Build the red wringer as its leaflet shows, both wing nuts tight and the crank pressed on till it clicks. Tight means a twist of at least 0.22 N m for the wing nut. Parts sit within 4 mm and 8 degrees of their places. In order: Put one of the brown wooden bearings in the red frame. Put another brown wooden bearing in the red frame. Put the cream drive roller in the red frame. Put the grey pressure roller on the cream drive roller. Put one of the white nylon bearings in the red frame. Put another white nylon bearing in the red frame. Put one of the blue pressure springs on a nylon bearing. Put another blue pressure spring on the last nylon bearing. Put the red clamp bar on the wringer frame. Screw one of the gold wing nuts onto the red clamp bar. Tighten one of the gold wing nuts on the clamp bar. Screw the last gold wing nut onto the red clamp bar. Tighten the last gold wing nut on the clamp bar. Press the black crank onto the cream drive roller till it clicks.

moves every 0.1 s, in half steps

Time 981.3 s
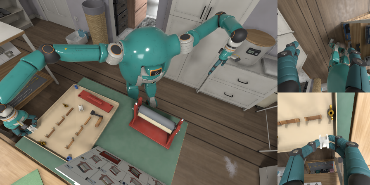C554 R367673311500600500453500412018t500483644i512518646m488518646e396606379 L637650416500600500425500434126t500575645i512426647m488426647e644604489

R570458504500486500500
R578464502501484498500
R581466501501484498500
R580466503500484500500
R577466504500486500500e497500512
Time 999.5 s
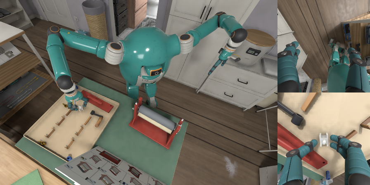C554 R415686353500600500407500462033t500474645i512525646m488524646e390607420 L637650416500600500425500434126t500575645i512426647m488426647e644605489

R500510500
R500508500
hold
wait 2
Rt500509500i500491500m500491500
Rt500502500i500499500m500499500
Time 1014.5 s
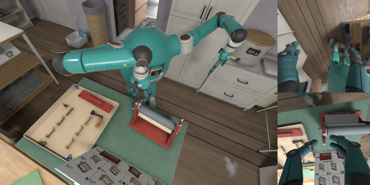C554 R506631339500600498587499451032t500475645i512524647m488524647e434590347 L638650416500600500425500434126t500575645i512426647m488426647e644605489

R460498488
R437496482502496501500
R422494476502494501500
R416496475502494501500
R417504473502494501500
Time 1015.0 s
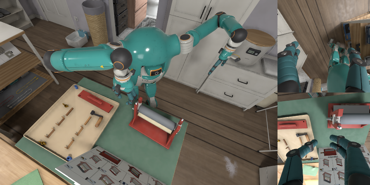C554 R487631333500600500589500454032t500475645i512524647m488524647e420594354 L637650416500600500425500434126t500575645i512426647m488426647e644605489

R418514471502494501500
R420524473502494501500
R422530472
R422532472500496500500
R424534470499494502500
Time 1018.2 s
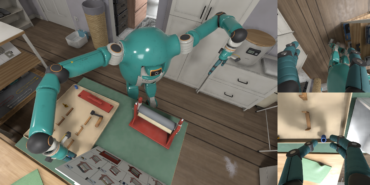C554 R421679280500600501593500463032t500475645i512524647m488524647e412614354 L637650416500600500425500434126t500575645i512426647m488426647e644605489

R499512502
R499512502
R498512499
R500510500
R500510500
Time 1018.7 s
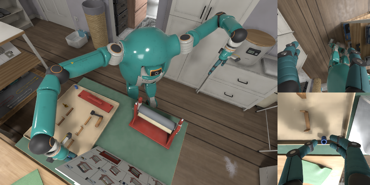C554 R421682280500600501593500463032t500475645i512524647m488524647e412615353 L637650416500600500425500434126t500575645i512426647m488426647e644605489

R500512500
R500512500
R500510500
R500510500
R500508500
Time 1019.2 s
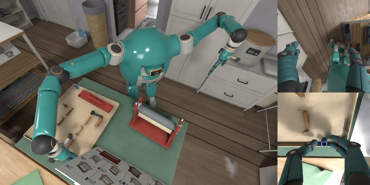C554 R421685280500600501593500463032t500475645i512524647m488524647e412616353 L637650416500600500425500434126t500575645i512426647m488426647e644605489

R500506500
hold
hold
Rt500503500m500497500
Rt500503502m500497501
Rt500503502m500497501
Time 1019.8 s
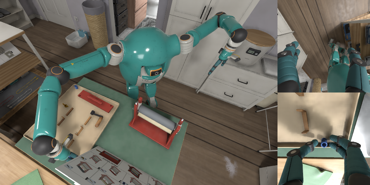C554 R421686280500600501593500463029t500477646i512524647m488522647e412616353 L637650416500600500425500434126t500575645i512426647m488426647e644605489

Rt500503501m500497501
Rt500505500m500497501
Rt500506500m500497501
Rt500506500m500496500
Rt500506499m500495499
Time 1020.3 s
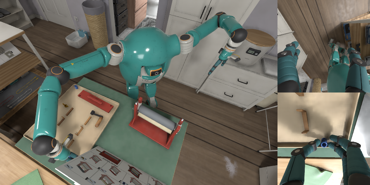C554 R421686280500600501593500463021t500483647i512524647m488519648e412616353 L637650416500600500425500434126t500575645i512426647m488426647e644605489

Rt500507499m500495499
Rt500507498m500495499
Rt500507498m500495499
Rt500508498
Rt500508498
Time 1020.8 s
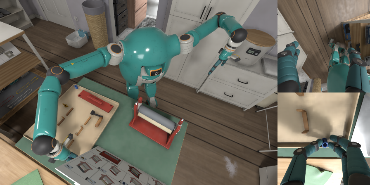C554 R421686280500600501593500463014t500489646i512524647m488517649e412616353 L637650416500600500425500434126t500575645i512426647m488426647e644605489

R500498500t500508498
R500494500t500508497
R501488498
R502484501
R502482501
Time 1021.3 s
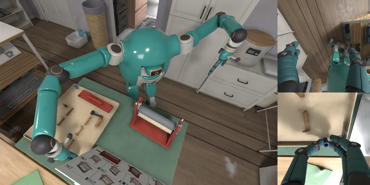C554 R421684280500600501593500463013t500492646i512524647m488520649e412615353 L637650416500600500425500434126t500575645i512426647m488426647e644605489

R502482501
R501484503
R499484504
R502484504
R502484504
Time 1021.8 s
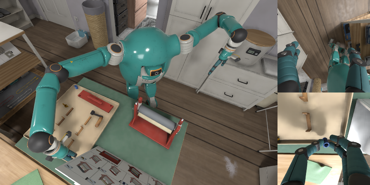C554 R422679281500600501593500463013t500492646i512524647m488520649e411614354 L637650416500600500425500434126t500575645i512426647m488426647e644605489

R502486504
R504488505
R504492505
R501494506
hold
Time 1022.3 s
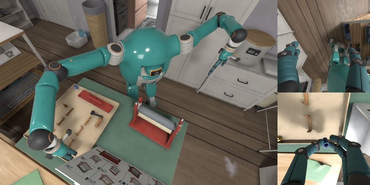C554 R422676282500600501593500463013t500492646i512524647m488520649e410613356 L637650416500600500425500434126t500575645i512426647m488426647e644605489

hold
hold
Rt500498500i500506501
Rt500497500
Rt500497499i500505500
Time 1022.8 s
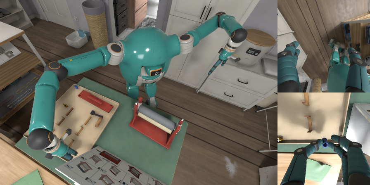C554 R422676282500600501593500463018t500488646i512528647m488517649e410612356 L637650416500600500425500434126t500575645i512426647m488426647e644605489

Ri500505499
Rt500504498i500505500
Rt500508498i500505500
hold
hold
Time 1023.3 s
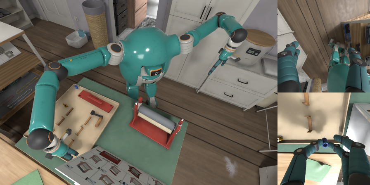C554 R422676282500600501593500463019t500490645i512534647m488518649e410612356 L637650416500600500425500434126t500575645i512426647m488426647e644605489

Rt500502500i500504500
Rt500503500
hold
Rt500506498
R502498501t500507497
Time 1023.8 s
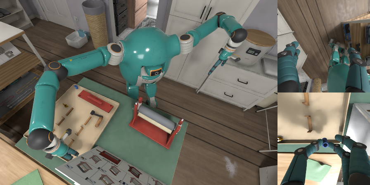C554 R422676282500600501593500463021t500490646i512537647m488518649e410612356 L637650416500600500425500434126t500575645i512426647m488426647e644605489

R503486509t500508496
R507472522
R513460535
R518448546
R520444549
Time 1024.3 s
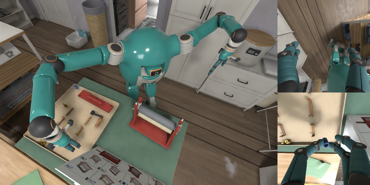C554 R425666291500600500593500463019t500492645i512537647m488520649e406609362 L637650416500600500425500434126t500575645i512426647m488426647e644605489

R521444551
R526446547
R534448542
R542452538
R549454535
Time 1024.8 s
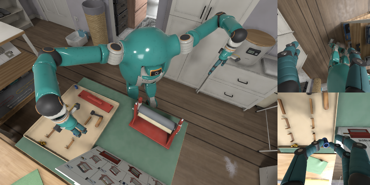C554 R435652303500600500593500463019t500492645i512537647m488520649e402604369 L637650416500600500425500434126t500575645i512426647m488426647e644605489

R553456536
R555456537
R555458537
R555460537e508486496
R557460533e511486491
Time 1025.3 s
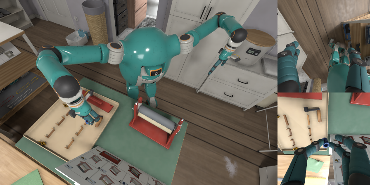C554 R450640313500600500593500463019t500492645i512537647m488520649e403602369 L637650416500600500425500434126t500575645i512426647m488426647e644605489

R559460530e516486484
R563468521500498500500
R568474510498498499500
R571482502498498496500
R574486497498496496500
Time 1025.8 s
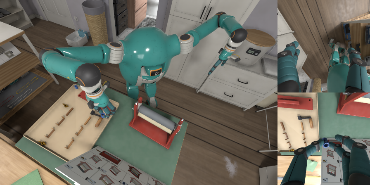C554 R468633317501600499594499465019t500492645i512537647m488520649e410598362 L637650416500600500425500434126t500575645i512426647m488426647e644605489

R578488495498496496500
R578488495495496497500
R577488494495496497500
R577486494e548484467
R577486494498498496500
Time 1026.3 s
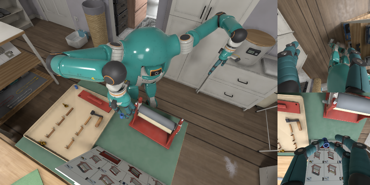C554 R490629315503600496595496468019t500492645i512537647m488520649e423595351 L637650416500600500425500434126t500575645i512426647m488426647e644605489

R578488495496496495500
R577488494495496497500
R577488494497496498500
R575488495497498498500
R575490495495498497500
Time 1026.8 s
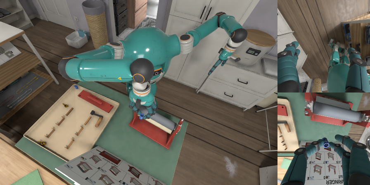C554 R511626314506600493595492471019t500492645i512537647m488520649e439593343 L637650416500600500425500434126t500575645i512426647m488426647e644605489

R577492496e562486484
R578498499499498497500e566488484
R578502499e567490487
R579506498
R578506499
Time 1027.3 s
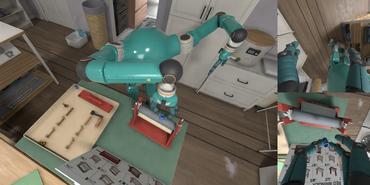C554 R533626313507599492596491472019t500492645i512537647m488520649e458590339 L637650416500600500425500434126t500575645i512426647m488426647e644605489

R577506501
R575508500
R572512497
R564520495
R551524496
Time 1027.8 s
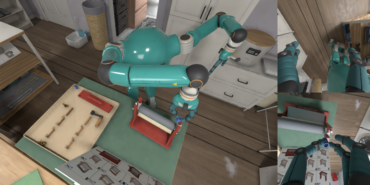C554 R552630313507599492596491472019t500492645i512537647m488520649e477591338 L638650416500600500425500434126t500575645i512426647m488426647e644605489

R534528496
R517526497
R504516498
hold
hold
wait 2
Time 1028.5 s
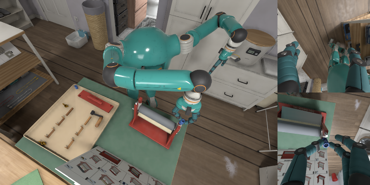C554 R555634312508599492596490472019t500492645i512537647m488520649e481594337 L637650416500600500425500434126t500575645i512426647m488426647e644605489

R500500500498500499500
R499502502497500498500
R499506502497500498500e488494499
R499508502498500496500
R502508501
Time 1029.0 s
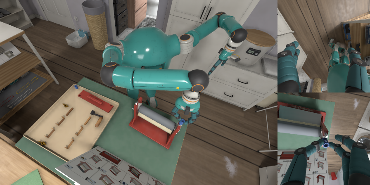C554 R555635313510599490595488472019t500492645i512537647m488520649e479593337 L637650416500600500425500434126t500575645i512426647m488426647e644605489

R500510500
R500510500
R500510500
R500510500
R500510500
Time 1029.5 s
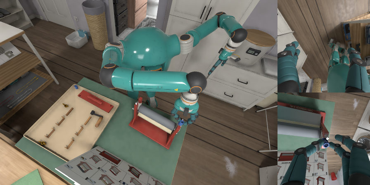C554 R555638313510599490595487472019t500492645i512537647m488520649e478595336 L637650416500600500425500434126t500575645i512426647m488426647e644605489

R497508501
R497506501
R500504500
hold
hold
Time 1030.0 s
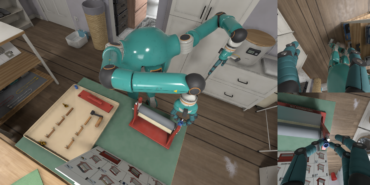C554 R555639313510599490595487472019t500492645i512537647m488520649e478596336 L637650416500600500425500434126t500575645i512426647m488426647e644605489

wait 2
R500500500
R500502500
R500504500
R498506499
R498506499
R500506500
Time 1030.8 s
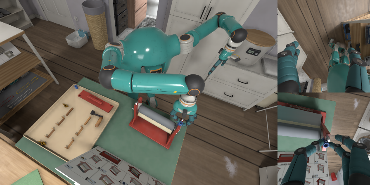C554 R555641313510599490595487472019t500492645i512537647m488520649e477596336 L637650416500600500425500434126t500575645i512426647m488426647e644605489

R502506501
R500506500
R500506500
R500504500
R500504500
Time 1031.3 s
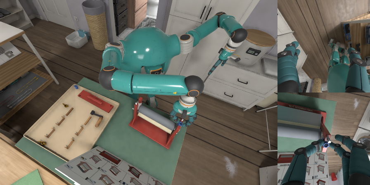C554 R555642313510599490595487472019t500492645i512537647m488520649e477597335 L637650416500600500425500434126t500575645i512426647m488426647e644605489

R500506500
R500506500
R500504500
R500502500
R500502500
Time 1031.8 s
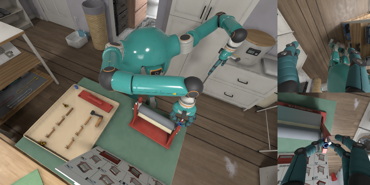C554 R555643313510599490595487472019t500492645i512537647m488520649e477598335 L637650416500600500425500434126t500575645i512426647m488426647e644605489

hold
hold
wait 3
Rt500499500m500496499
Rt500501500m500499500
Rt500499500i500502500m500502500
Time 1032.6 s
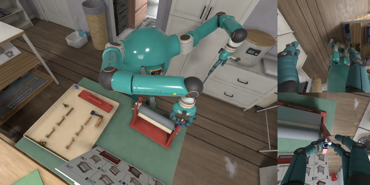C554 R555643313510599490595487472021t500491645i512537647m488520650e477598335 L637650416500600500425500434126t500575645i512426647m488426647e644605489

Rt500498500i500503500m500503500
Rt500496499i500505500m500504499
Rt500488500i500508500m500510498
Rt500478501i500513500m500514498
Ri500509499m500510498
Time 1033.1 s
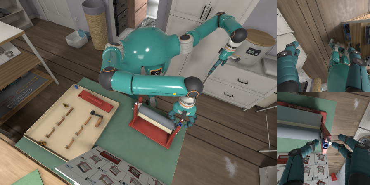C554 R555643313510599490595487472048t500475646i512548647m488532648e477598335 L637650416500600500425500434126t500575645i512426647m488426647e644605489

Rt500487500i500503500m500505499
Ri500497499m500500499
Ri500494500
Ri500493500
Ri500493500
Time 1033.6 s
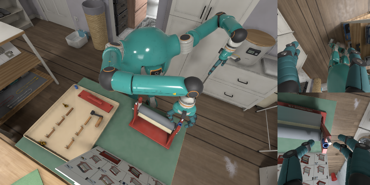C554 R555643313510599490595487472056t500466646i512544647m488533647e477598335 L637650416500600500425500434126t500575645i512426647m488426647e644605489

Ri500493500
Ri500493500
R500496500i500493500
R500488500i500494500
R500476500
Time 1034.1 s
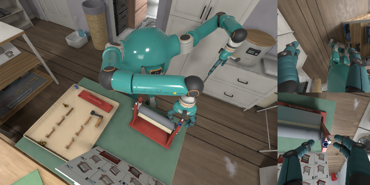C554 R555641313510599490595487472051t500466646i512535647m488533647e477597335 L637650416500600500425500434126t500575645i512426647m488426647e644605489

R500468500
R498464499502500501500
R496462499503502502500
R493464500505504503500
R489468498506506506500
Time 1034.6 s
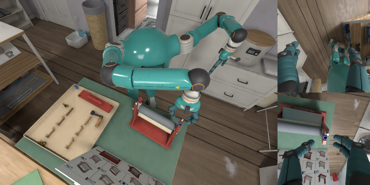C554 R554632312508599492595490470050t500466646i512534647m488533647e479593337 L637650416500600500425500434126t500575645i512426647m488426647e644605489

R486470496509506508500
R482476495511508509500
R482480495509508508500
R485484497507506507500
R491490499504504505500
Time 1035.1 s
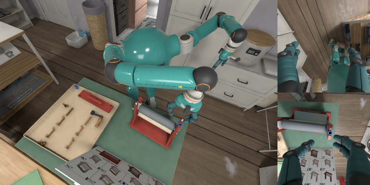C554 R549626312500600500593500464050t500466646i512534647m488533647e483591339 L637650416500600500425500434126t500575645i512426647m488426647e644605489

hold
hold
hold
B500500496
B500500486
B500500471
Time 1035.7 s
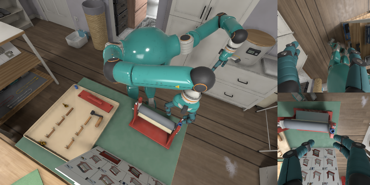C554 R545626311500600500592500461050t500466646i512534647m488533647e482590340 L637650413500600500423500436126t500575645i512426647m488426647e645605487

R499500497 B500500457
Re501494503 B500500445
B500500437
B500500431
B500500429
